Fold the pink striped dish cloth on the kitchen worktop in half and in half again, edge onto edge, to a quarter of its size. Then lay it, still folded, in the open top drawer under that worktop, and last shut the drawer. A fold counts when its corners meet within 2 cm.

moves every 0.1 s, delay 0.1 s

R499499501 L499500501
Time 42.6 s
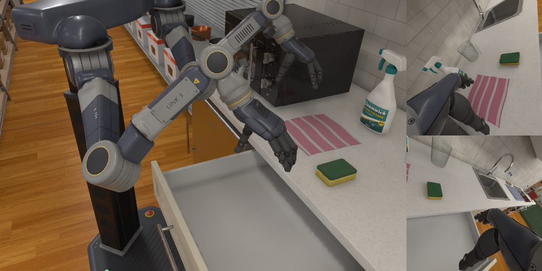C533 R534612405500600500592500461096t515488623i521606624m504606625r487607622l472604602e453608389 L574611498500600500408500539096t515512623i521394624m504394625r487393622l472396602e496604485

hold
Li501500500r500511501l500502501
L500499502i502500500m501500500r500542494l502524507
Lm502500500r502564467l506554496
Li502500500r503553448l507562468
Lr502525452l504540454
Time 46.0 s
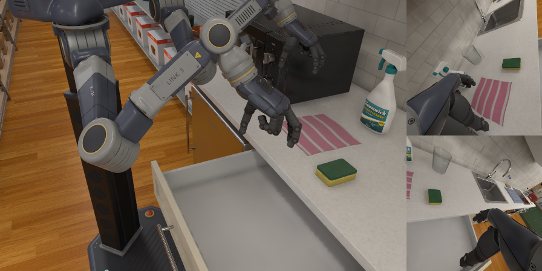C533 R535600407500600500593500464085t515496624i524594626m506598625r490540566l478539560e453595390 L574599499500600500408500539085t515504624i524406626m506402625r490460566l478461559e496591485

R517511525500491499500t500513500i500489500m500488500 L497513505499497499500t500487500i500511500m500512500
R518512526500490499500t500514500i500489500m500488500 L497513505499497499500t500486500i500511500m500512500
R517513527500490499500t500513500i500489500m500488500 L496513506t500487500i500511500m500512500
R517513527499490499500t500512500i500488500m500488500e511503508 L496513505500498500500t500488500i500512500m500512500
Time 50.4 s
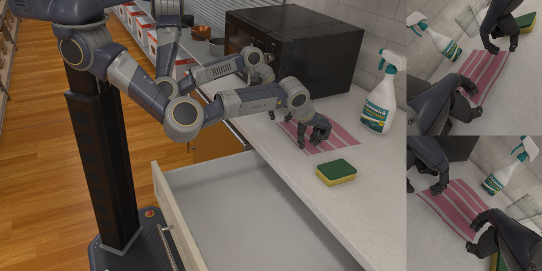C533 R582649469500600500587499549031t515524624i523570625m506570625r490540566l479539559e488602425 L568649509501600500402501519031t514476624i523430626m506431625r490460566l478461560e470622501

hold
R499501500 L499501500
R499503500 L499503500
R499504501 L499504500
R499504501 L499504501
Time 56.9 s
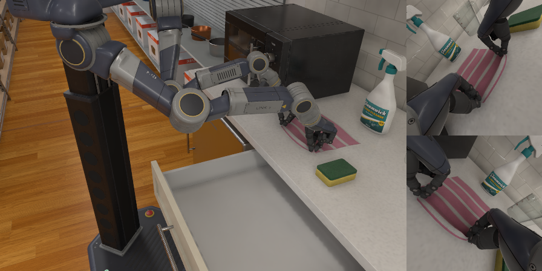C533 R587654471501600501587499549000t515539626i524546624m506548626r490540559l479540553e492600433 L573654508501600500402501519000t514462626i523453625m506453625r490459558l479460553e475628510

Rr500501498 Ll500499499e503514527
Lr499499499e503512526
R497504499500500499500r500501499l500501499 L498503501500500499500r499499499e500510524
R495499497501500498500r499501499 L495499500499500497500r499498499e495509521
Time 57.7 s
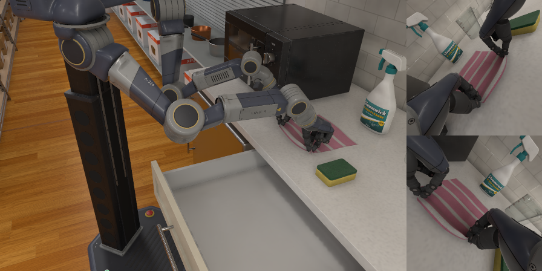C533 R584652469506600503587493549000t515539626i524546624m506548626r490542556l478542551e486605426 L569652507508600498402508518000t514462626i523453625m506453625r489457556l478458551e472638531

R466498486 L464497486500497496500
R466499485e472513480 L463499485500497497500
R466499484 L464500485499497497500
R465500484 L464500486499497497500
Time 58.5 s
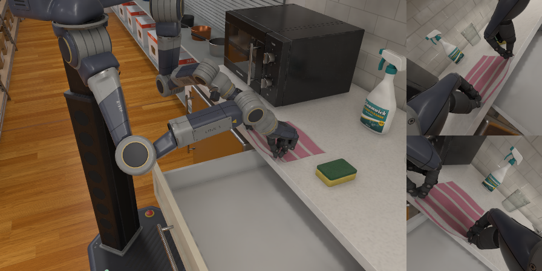C533 R555649456508600504587491549000t515539626i524546624m506548626r490543556l478542551e459619411 L539650494521598498403521509000t514462626i523453625m506453625r489457556l478458551e468640560

R480491491e486501493 L479490492500498497500
R503481501 L503481501
R517478507 L517479507
R519484508 L519485509
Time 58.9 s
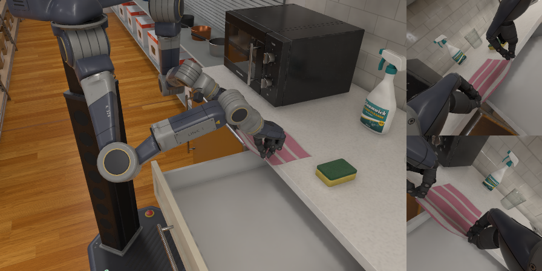C533 R546646452508600505587491549000t514539626i524546624m506548626r490543556l478542551e453620409 L530646490525597498403525506000t514462626i523453625m506454625r489457556l478458551e468640558

R513491506 L513492507
R505496503 L504496504
hold
hold
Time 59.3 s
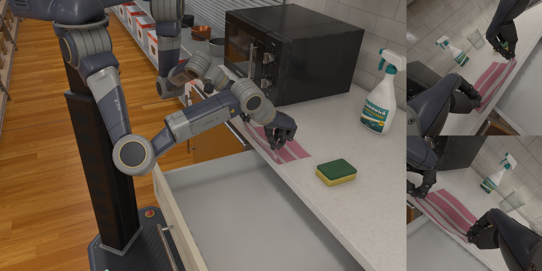C533 R553640455507600504587492549000t514539626i524546624m506548626r490543556l478542551e461616408 L537640493524597498403525506000t514462626i523453625m506454625r489457556l478458551e467641554

hold
hold
R507499504500502499500 L509499506497498502500
R516499508501504498500 L519499511494496504500
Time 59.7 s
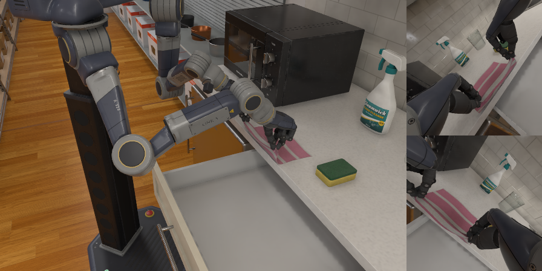C533 R553640455507600504587491549000t514539626i524546624m506548626r490543556l478542551e461616408 L537640493525597498403525506000t514462626i523453625m506454625r489457556l478458551e467641554

R523501511501506498500 L525501514493496505500
R526505512501506497500 L529505516493496504500
R526509513501505497500 L530509516493496504500
R524512512500504498500 L528513516494497503500
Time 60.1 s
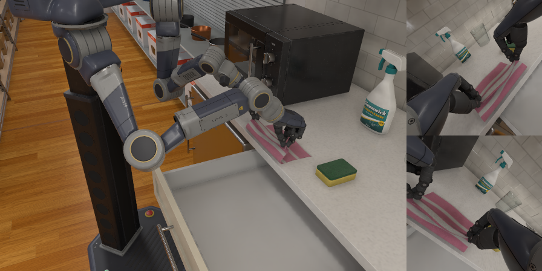C533 R561641458510599505589489543000t514539626i524546624m506548626r490543556l478542551e467614412 L545641497519598491402519499000t514462626i523453625m506453625r489457556l478458551e466641549

R520516509500503498500 L523516513496498502500
R515518507500503498500 L517518510497498501500
R509517505 L510516507
R504513503 L505513504
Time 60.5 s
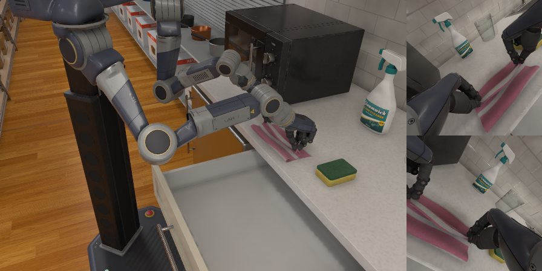C533 R573648463513599505592486538000t514539626i524546624m506548626r490543556l478542551e473614418 L558648503515598484401514493000t514462626i523453625m506453625r489457556l478458551e467641547

R500507500 L502508502500500500500
hold
R499500500500500500500
R499500500
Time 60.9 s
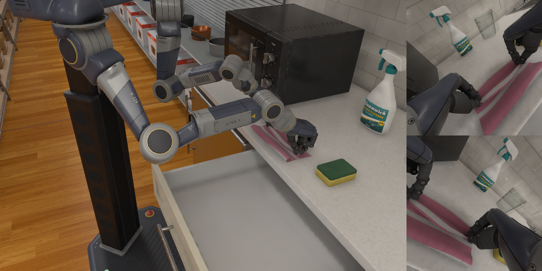C533 R574652464514599505592486537000t514539626i524546624m506548626r490543556l478542551e473615419 L559652504514598484401513493000t514462626i523453625m506453625r489457556l478458551e466641549

hold
Rt507547472i492481490m497478485 Lt507453471i494519490m497520486
Rt505532483i496491495m499489491r500499502l500499501 Lt505467483i497509495m499509492r500501502l500500501
Rt502505496i500509501m500508498r500498506l501499503 Lt502495496i500490500m500490499r501502506l501502503
Rt501487499i502523502m500519499r500499506l501498508 Lt501514499i501481501m501481500r500501506l501503508
Rt501483499i500522501m502521500r500499505l501499505 Lt501517500i501479501m502477501r500501504
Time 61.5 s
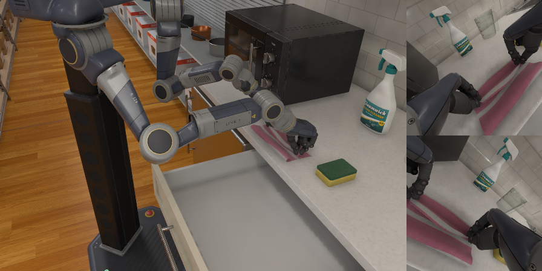C533 R574652464513599505592486537000t514539625i524547625m505549625r490542557l478541551e473615419 L559652504515598484401513493000t514461625i523452625m505452625r490457557l478458552e466641549

Rt500481501i499519500m501517501 Lt500519500i500482500m502482501r500500502
Rt500491500i498507499m500507500r500500502l500500502 Lt500508500i500492500m500493500r500500502
Rt500498500i499501499m500501500r500500502l500499502 Lt500501500i499498500r500500502
Ri500498500r500500502l500499502 Li500501500r500500502
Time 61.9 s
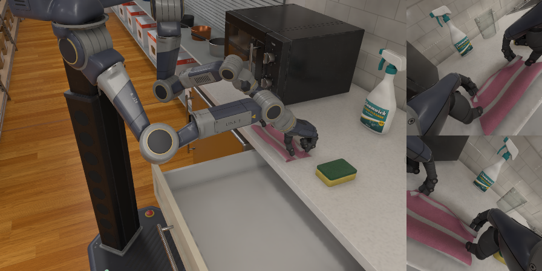C533 R574652464513599505592486537034t515523624i524572625m506571625r490541563l479540557e473615419 L559652504514598484401513493034t515478624i524429625m507428625r490459563l479461559e466641549

Rr500500502 Li500502500m500501500
Rr500499501 Li500501500r500501501
Rr500499501 Lr500501501
hold
Lr500501501
R501499501 L500499501r500500501
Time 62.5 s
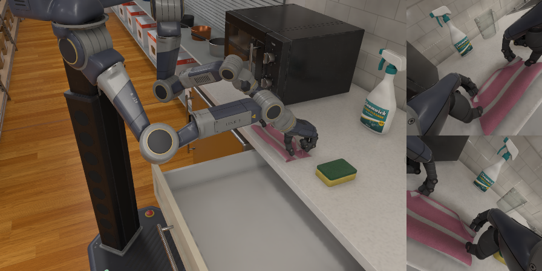C533 R574652464513599505592486537032t515523624i524570625m506571625r490540566l478539559e473615419 L559652504514598484401513493031t515476624i524430625m506430625r490460565l479461559e466641549

R507499504e509492501 L505499503
R512500506500500501500 L511500505500500499500
R515500506 L513500505
R515499507 L514500505e503499481
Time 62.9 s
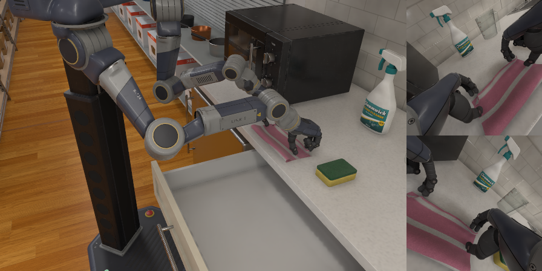C533 R578652465512599505592487537032t515523624i524570625m506571625r490540566l478539559e476612420 L563652505515598484401514493031t515476624i524430625m506430625r490460566l479461559e467641547

R515499507 L514500505e504498479
R515499507 L513499505
R514499507 L513499506
R513498506 L512498505
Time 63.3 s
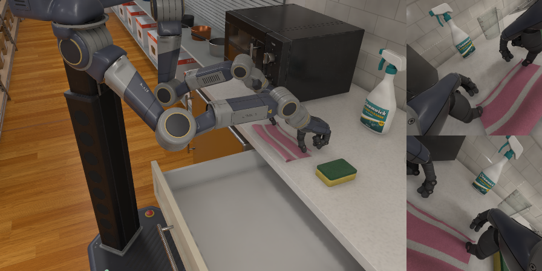C533 R585652468512599505592487537032t515523624i524570625m506571625r490540566l478539559e483608424 L569652507515598484401514493031t515476624i524430625m506430625r490460566l479461559e468640539

R509494504 L508494504
R504491502 L504492502
R500493501 L501494501
L499497500
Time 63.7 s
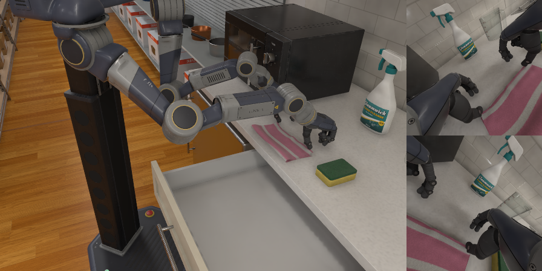C533 R589650470512599505592487537032t515523624i524570625m506571625r490540566l478539559e487605428 L573650509515598484401514493031t515476624i524430625m506430625r490460566l479461559e471639534

R499499500
hold
R498497500t500494500i500507500m500506500 L499498500t500502500i500498500m500498500
R494488498t500486500i500515500m500514500 L499491500
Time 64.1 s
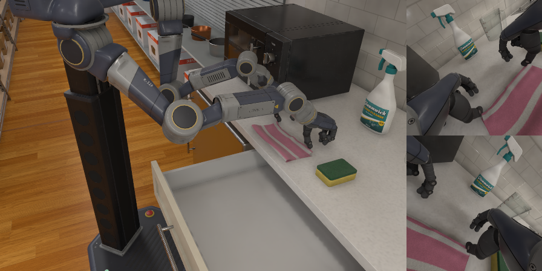C533 R589650470512599505592487537032t515523624i524570625m506571625r490540566l478539559e487605428 L573650509515598484401514493031t515476624i524430625m506430625r490460566l479461559e471639533

R488480494t500478500i500522500m500522500 L498483500500501500500
R478477485501501499500t500474500i500526500m500525500 L496479499501504500500
R469480477501502498500t500477499i500519500m500523500 L495478498502508500500
R463488470501502498500e466516472 L494485498502511500500
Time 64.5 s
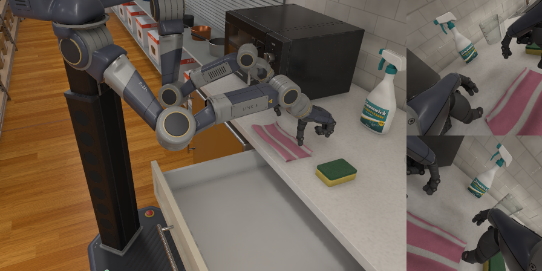C533 R582641465514599506592485536083t515498625i524597626m507596625r490540566l478539559e483606422 L572642509514598484401514497035t515478625i524428625m506428625r490460566l479461559e473638530

R461496467501502498500t500493499i500506499e461518474 L493493497502512500500
R460500467501503498500 L493497497503513500500
R460501467501503498500i500503499 L493498498503513501500
R460501466501502498500 L494498498502513501500
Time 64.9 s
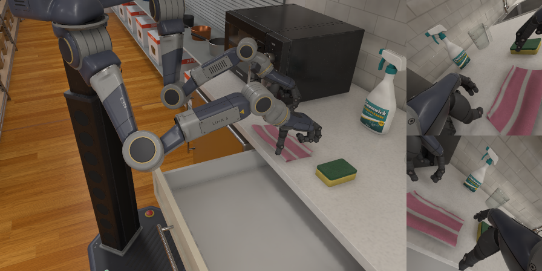C533 R566639451519598506593480532096t515487623i524605624m507606625r490540566l478539559e466615411 L569639507511598486402514517035t515478625i524428625m506428625r490460566l479461559e475637528

R461500466501502498500 L493497498502513500500
R461501467501503498500e455516499 L493497498503513500500
R460501467501503498500e455514503 L493497498503513501500
R460501466500503498500e457514508 L493497497502513501500
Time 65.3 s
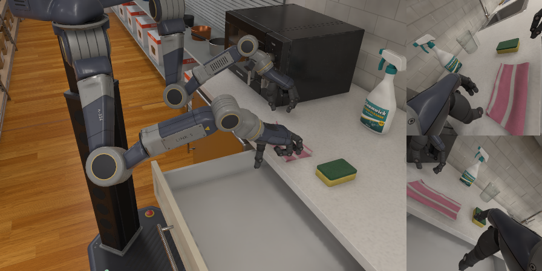C533 R549639436523597507593476527096t515487623i524606624m507606625r490540566l478539559e445624410 L567638506508599488408512536035t515478625i524428625m506428625r490460566l479461559e477637528

R463501468501502498500 L494497498502512500500
R470500475501502498500 L494498498503512500500
R479500483 L493497498503513501500
R489501492 L493497498502513501500
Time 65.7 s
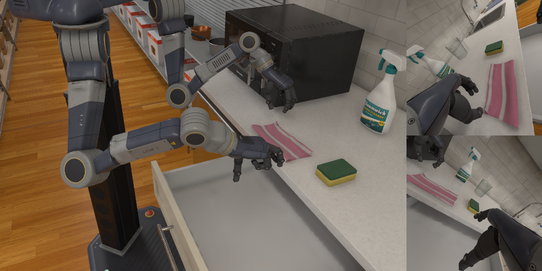C533 R534639424528596507593471523096t515487623i524606624m507606625r490540566l478539559e428630415 L564637505505599491416509554035t515478625i524428625m506428625r490460566l479461559e480636527

L494498498502513500500e507496493
L494498497502513500500
L493497498503513501500
L493497498503513501500
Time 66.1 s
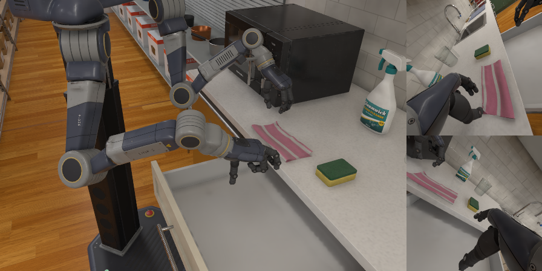C533 R533640422527596507593472524096t515487623i524606624m507606625r490540566l478539559e426630416 L561636504503600494429506570035t515478625i524428625m506428625r490460566l479461559e483635524

L493497498502512501500
L494497499502510500500
L495497499502509500500
L496498499501507501500
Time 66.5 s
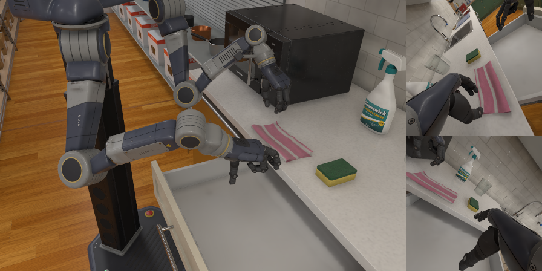C533 R533640422527596507593472524096t515487623i524606624m507606625r490540566l478539559e426630416 L559635503502600498442503582035t515478625i524428625m506428625r490460566l479461559e487633523

L497499500500504500500
L498500500500502500500
hold
hold
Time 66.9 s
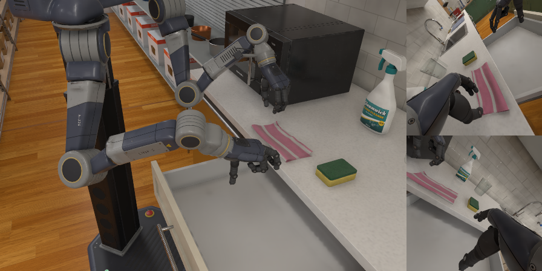C533 R533640422527596507593472524096t515487623i524606624m507606625r490540566l478539559e426630416 L558635502501600498447502585035t515478625i524428625m506428625r490460566l479461559e488633523

L499501501
L498509502
L496519502500499500500
R499499501 L494527502
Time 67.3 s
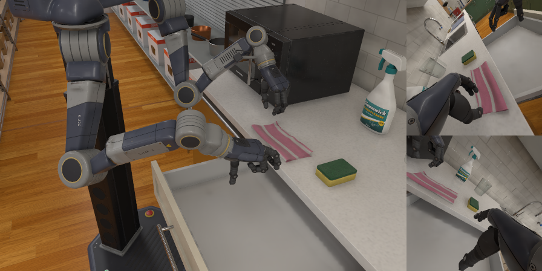C533 R533640422527596507593472524096t515487623i524606624m507606625r490540566l478539559e426630416 L557638502501600498447502585035t515478625i524428625m506428625r490460566l479461559e487633524

L494530502500499500500
L496528502
L497523502500499500500
L498517501
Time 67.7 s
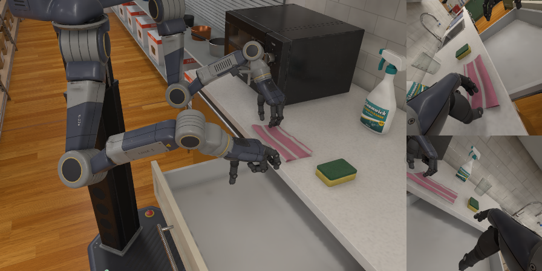C533 R533639422527596507593472524096t515487623i524606624m507606625r490540566l478539559e426630416 L556650503501600499446501584035t515478625i524428625m506428625r490460566l479461559e479638532

L499512500
hold
L499504501
hold
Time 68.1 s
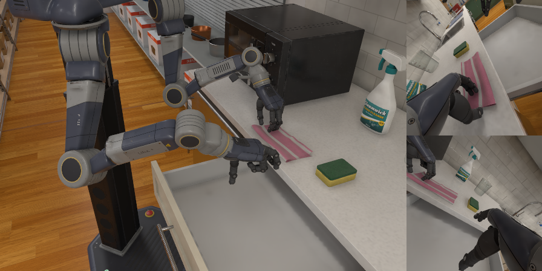C533 R533639422527596507593472524096t515487623i524606624m507606625r490540566l478539559e426630416 L555654503501600499445502584036t514479624i524428625m506428625r490460566l479461559e476639534

hold
L500504500501500501500t500494500i500504500m500504500
L501503499
L501503499i500504501m500504501
L501504499t500494499i500504500m500504500
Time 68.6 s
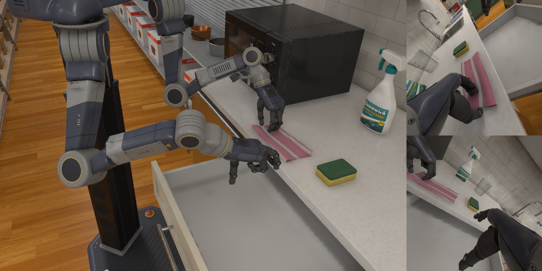C533 R533640422527596507593472524096t515487623i524606624m507606625r490540566l478539559e426630416 L556654502500600499445501584033t515478625i523430625m506430625r490460566l479461559e477638533

L501504499t500495500i500505500m500504500
L500504500t500495500i500505500m500504500
L500503500m500504500
L501504499t500495500i500504500m500504500
